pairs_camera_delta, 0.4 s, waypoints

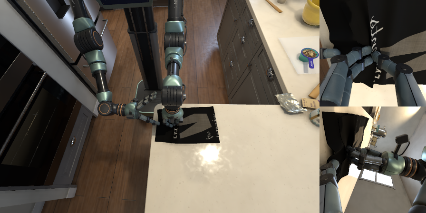R -12 29 660, 100 8 -5, 2 -74 -68, 126, tips 0 -74 145, 12 104 128, -12 103 128. L 63 81 694, 8 50 86, 99 1 -10, 0, tips 0 7 146, 12 -9 147, -12 -6 148. Camera 1586, -9 -47 -88

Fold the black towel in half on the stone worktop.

R: position x=+0 y=+1 z=+1 rotation rx=+0.2 ry=-0.1 rz=+0.1 thumb thumb_x=+0 thumb_y=-4 thumb_z=-1 index index_x=+0 index_y=+0 index_z=+0 middle middle_x=+0 middle_y=+0 middle_z=+0 | L: position x=+2 y=-2 z=-4 rotation rx=+0.1 ry=+0.1 rz=+0.0 thumb thumb_x=+0 thumb_y=-16 thumb_z=-7 index index_x=+0 index_y=+12 index_z=-4 middle middle_x=+0 middle_y=+12 middle_z=-6
